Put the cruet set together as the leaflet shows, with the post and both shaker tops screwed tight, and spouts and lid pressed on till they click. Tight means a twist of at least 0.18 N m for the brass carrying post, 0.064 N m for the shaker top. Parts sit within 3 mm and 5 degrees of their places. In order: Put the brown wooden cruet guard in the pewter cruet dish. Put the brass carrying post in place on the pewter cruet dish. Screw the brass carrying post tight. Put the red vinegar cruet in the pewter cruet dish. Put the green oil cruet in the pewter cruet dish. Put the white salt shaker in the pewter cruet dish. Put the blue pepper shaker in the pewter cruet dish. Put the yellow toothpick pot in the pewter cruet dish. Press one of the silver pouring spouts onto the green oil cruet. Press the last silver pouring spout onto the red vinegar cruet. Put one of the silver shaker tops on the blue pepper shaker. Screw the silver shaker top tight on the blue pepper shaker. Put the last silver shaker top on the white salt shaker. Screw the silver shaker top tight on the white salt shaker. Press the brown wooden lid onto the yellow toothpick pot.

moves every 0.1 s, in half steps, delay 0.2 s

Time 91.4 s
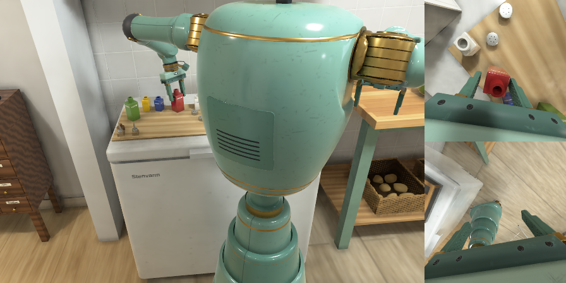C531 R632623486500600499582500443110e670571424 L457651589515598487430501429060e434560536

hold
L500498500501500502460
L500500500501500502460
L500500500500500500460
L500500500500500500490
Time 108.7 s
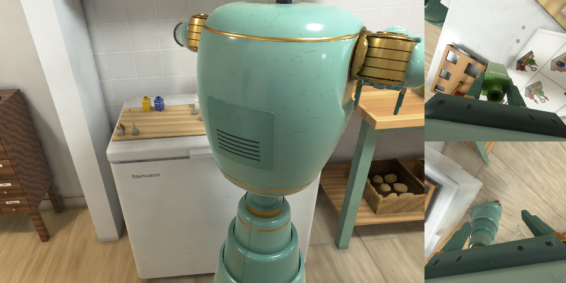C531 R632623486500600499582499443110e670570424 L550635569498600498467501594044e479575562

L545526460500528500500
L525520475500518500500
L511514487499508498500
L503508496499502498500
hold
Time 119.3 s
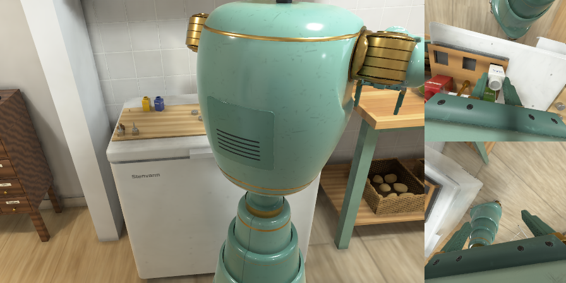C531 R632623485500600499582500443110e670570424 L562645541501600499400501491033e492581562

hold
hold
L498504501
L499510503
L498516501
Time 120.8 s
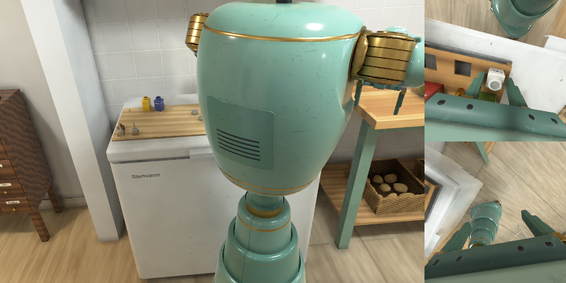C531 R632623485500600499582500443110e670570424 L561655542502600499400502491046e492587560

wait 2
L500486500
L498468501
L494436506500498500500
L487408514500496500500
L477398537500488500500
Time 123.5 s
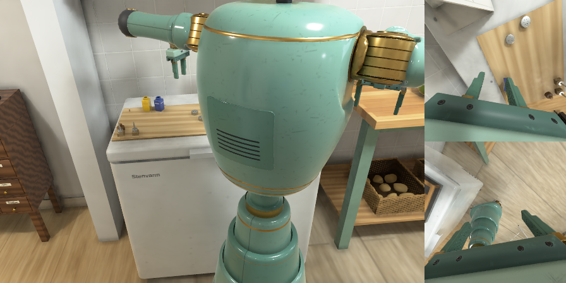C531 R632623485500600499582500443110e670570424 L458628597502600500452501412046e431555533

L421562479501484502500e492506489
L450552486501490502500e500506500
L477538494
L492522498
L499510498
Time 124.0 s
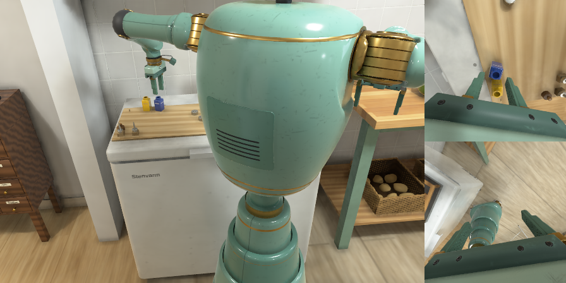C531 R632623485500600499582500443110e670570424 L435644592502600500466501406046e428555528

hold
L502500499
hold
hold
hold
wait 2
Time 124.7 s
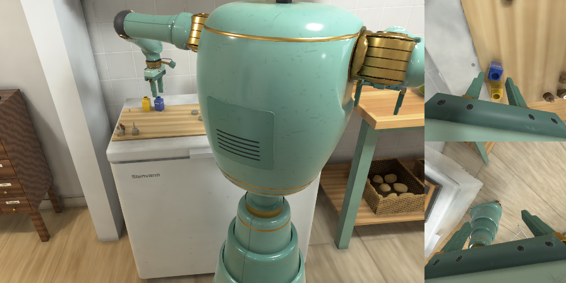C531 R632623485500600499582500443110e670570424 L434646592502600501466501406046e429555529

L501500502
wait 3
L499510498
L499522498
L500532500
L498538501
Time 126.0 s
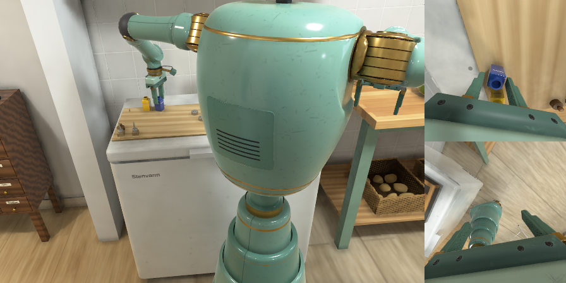C531 R632623486500600499582500443110e670570424 L434655593502600501466501406046e431558533

L498500501500500500460
L500500500500500500460
L500498500500500500462
hold
hold
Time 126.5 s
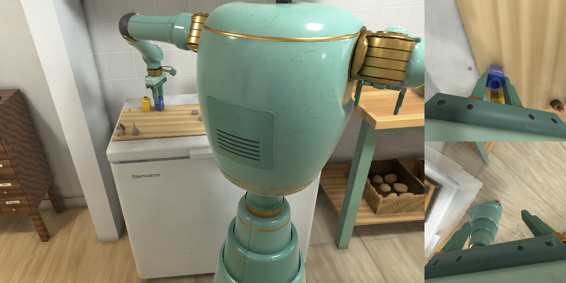C531 R632623485500600499582500443110e670570424 L434655593502600501466501406033e431558533

L500488500
L500472500
L499450498
L499436498
L499444498
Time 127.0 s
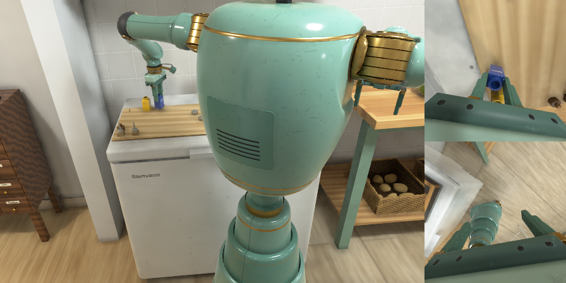C531 R632623486500600499582500443110e670570424 L434649593502600501466501406033e430556531

L502462499
L500482500
L500494500
hold
hold
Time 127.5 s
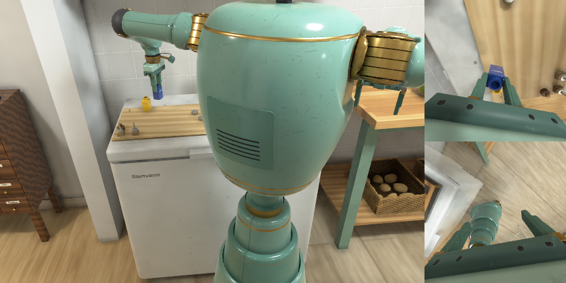C531 R632623486500600499582500443110e670570424 L434640593502600501466501406033e428554528

L508484502
L520466508
L550436517500496500500
L581410525499494498500
L608396529499492498500
L628392527498490501500
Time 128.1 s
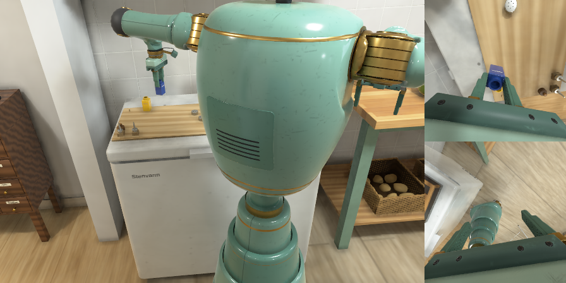C531 R632623485500600499582499443110e670570424 L442630595502600501468502405033e428553528

L637396520498490501500
L641408513500492500500
L638436508500492500500
L637462502499490498500e563514566
L639482496499490498500
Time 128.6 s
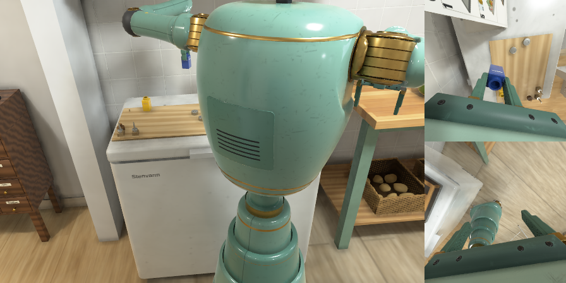C531 R632623486500600499582499443110e670570424 L473605601502600501475501403033e435556539

L638492492500492500500
L637500481500492500500
L637500472500490500500
L632500463500490500500
L631500457501492497500
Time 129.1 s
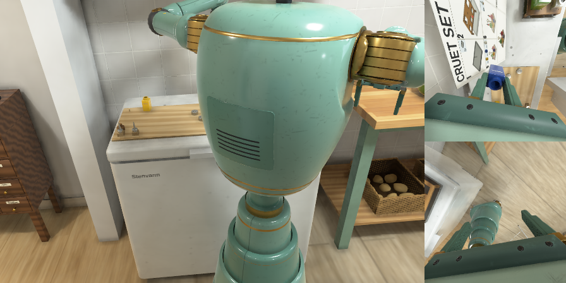C531 R632623486500600499582499443110e670570424 L514600599501600501485501401033e459559557

L630498451501492497500
L632496446499490498500
L626496439499490498500
L618498433500492500500
L613500426500492500500
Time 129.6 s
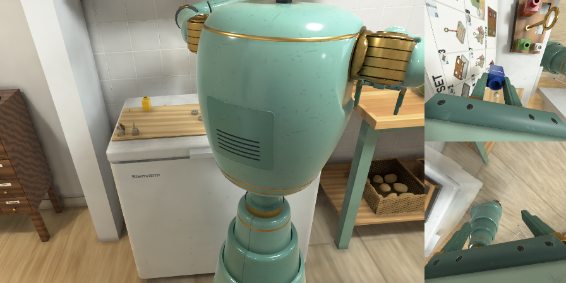C531 R632623486500600499582499443110e670570424 L547600588501600501493501400033e480558565

L613498422501490497500
L608498418501490497500
L599500413499492498500
L586504411499492498500e589498480
L575512415499492498500e581506477
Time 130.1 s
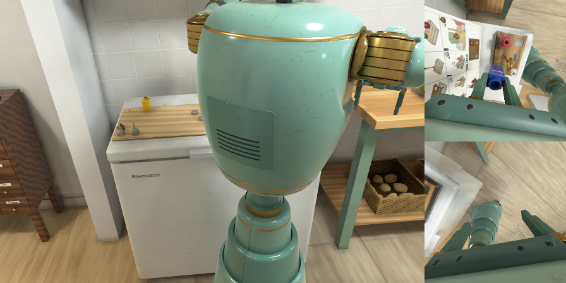C531 R632623486500600499582499443110e670570424 L579600567501600502502502400033e507555565

L557536429499494498500
L540562443499494498500
L521582464
L508598482
L501606493
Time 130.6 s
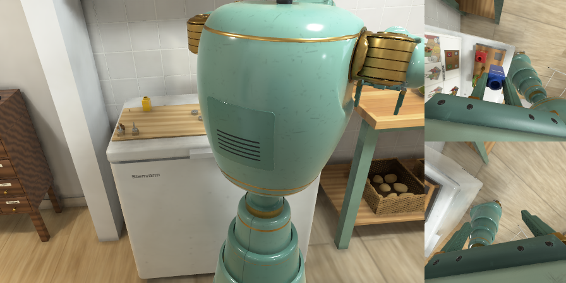C531 R632623485500600499582500443110e670570424 L598610546501600501509501400033e527561559

L497606499
L495594503
L494580501
L496560502
L497542504
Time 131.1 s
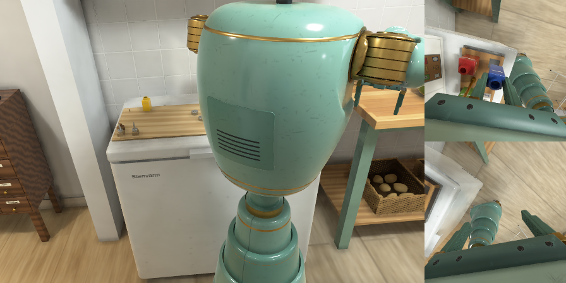C531 R632623485500600499582500443110e670570424 L599637544501600501509501400033e527577556

L497524504
L497510499
hold
hold
hold
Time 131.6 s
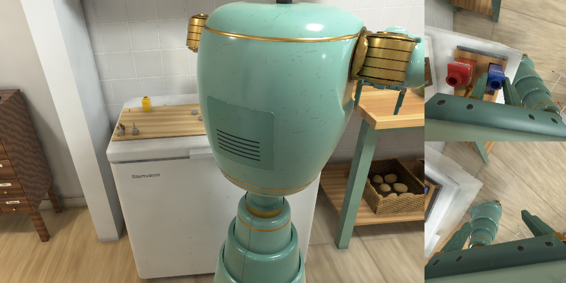C531 R632623486500600499582500443110e670570424 L598645545501600501509501400033e527581555

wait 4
L498504501501500502500
L500508504
L502514504
L500520500
L497524499
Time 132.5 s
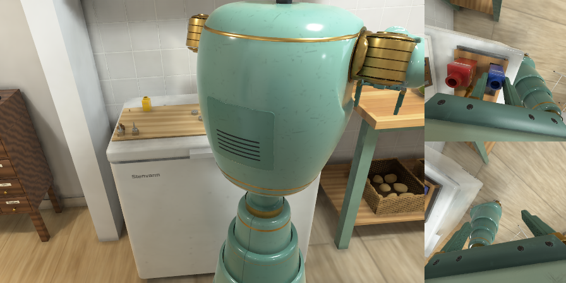C531 R632623485500600499582500443110e670570424 L598647545500600501509501400033e527582555

L498524501
L500522500
L500518500
L500512500
L498508501500500500514
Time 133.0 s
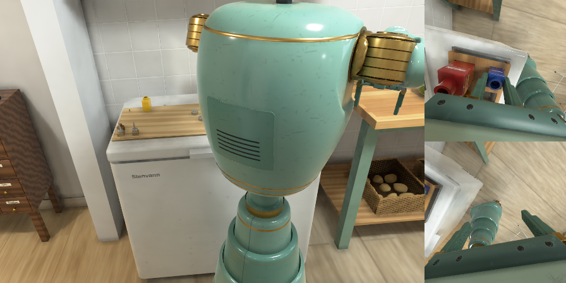C531 R632623485500600499582500443110e670570424 L598653545500600501509501400033e528585553

L497504499500500500513
hold
hold
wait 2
L500484500
L498464501
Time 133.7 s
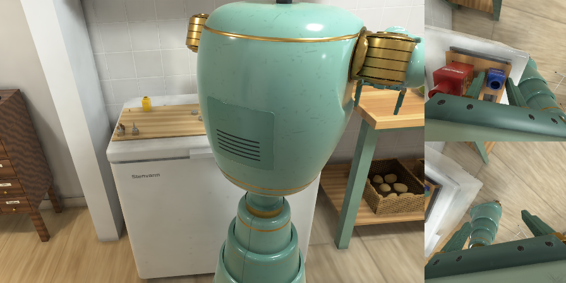C531 R632623485500600499582500443110e670570424 L598655545500600501509501400046e528587552

L497434499
L496410497
L500396500
L500392504501498502500e501440515
L491388521501494502500
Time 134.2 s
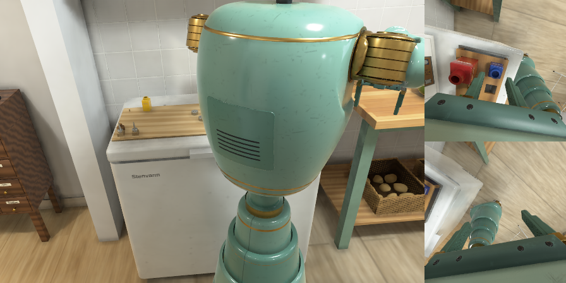C531 R632623485500600499582500443110e670570424 L598639545501600502509502400046e527576557

L474390541498490501500
L453404566498484501500
L437424581500478500500
L424456588500476500500
L416482585498474501500
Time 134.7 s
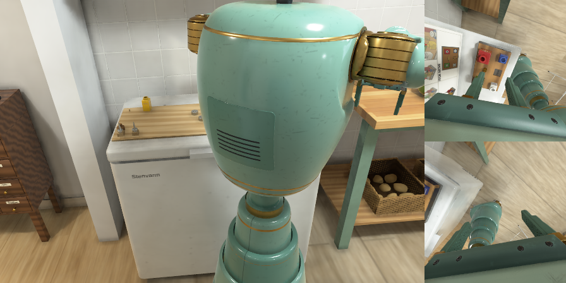C531 R632623485500600499582500443110e670570424 L592613554501600502517502401046e520561562

L408496583498474501500
L402498579501474502500
L394498577501474502500
L390498574500474500500
L386498567500474500500
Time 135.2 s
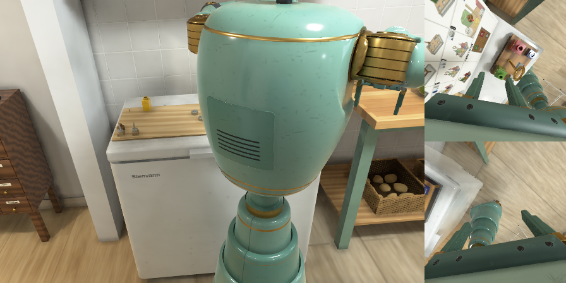C531 R632623486500600499582500443110e670570424 L566607579500600502542501409046e492557566

L383496560501474502500
L378498556501474502500
L373500552500474500500
L371498546500474500500
L372498541501474502500
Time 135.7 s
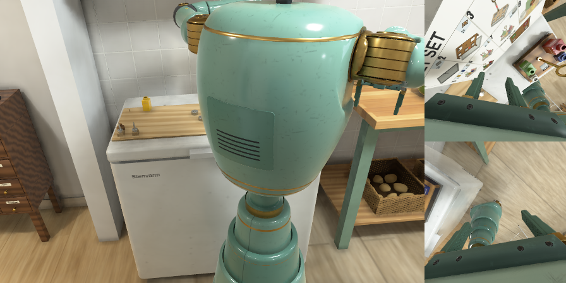C531 R632623486500600499582500443110e670570424 L537607595500600502561501421046e473557563

L370500533501474502500
L369500527501474502500
L364500521500474500500
L363502514500474500500
L363502507501474502500
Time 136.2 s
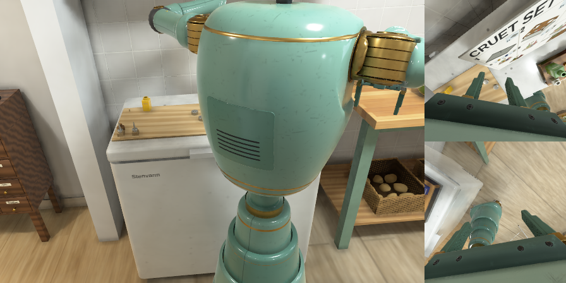C531 R632623485500600499582500443110e670570424 L498607607500600502580501440046e448557550

L363502503501474502500
L366514495500474500500
L365532486500474500500
L365562477501474502500
L367588471501474502500
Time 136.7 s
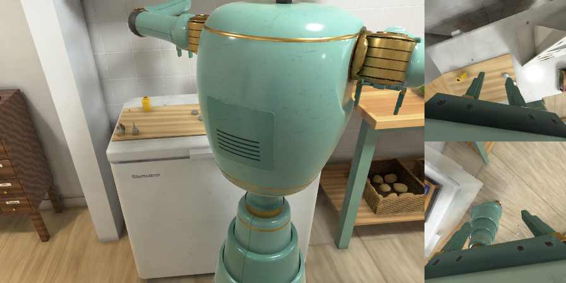C531 R632623485500600499582500443110e670570424 L464609608500600502591501460046e437556540

L375602465500476500500
L386602461500478500500
L410592462501480502500
L433578468503486501500
L463556481503492501500
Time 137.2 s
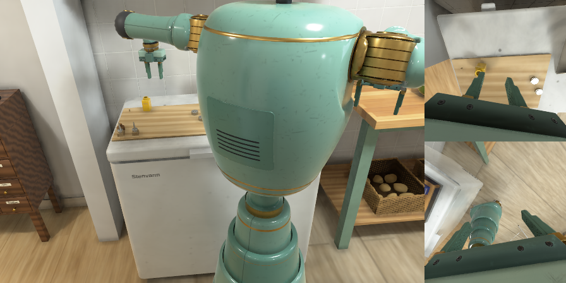C531 R632623485500600499582500443110e670570424 L426634598499600501599501484046e429556530

L481538490
L495522496500498500500
L499510498
hold
hold
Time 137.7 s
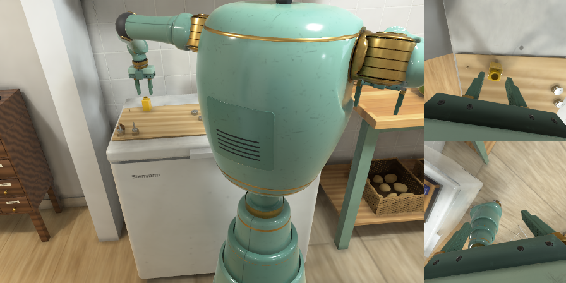C531 R632623486500600499582500443110e670570424 L418646594499600502599501490046e430557531

hold
hold
hold
L502500499
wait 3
L499510498
L498524496
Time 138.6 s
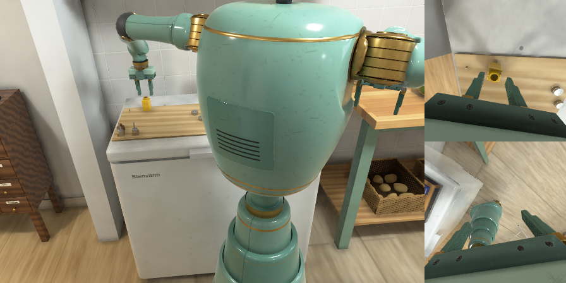C531 R632623485500600499582500443110e670570424 L419647594499600502599501490046e430557531

L498534496
L499534498
L500524500
L499514498
hold
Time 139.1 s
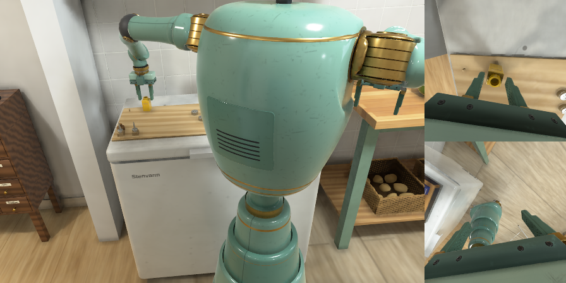C531 R632623486500600499582500443110e670570424 L419654594499600502599501490046e432560534

hold
hold
L500498500500500500460
L500500500500500500460
L500500500500500500467
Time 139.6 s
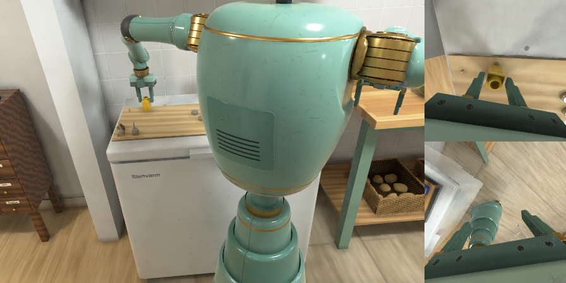C531 R632623485500600499582500443110e670570424 L418655594499600502599501490046e432560535

hold
L500492500
L499480498
L501460497
L502440499
